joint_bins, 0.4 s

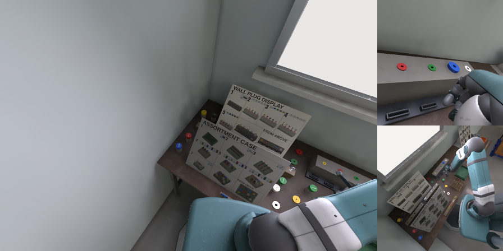R joints 60 53 111 -23 14, 358 -469 96, 16 3 -99, 32 -95 2, 30, tips 16 16 107, 16 77 108, 6 44 74. Torso joints 768. Base. Camera 11 188 910, 56 12 -82, 21 -98 0

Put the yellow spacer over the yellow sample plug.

122 126 187 67 158 80 128 128 128 128 128 128 128 128 128 128 128 128 128
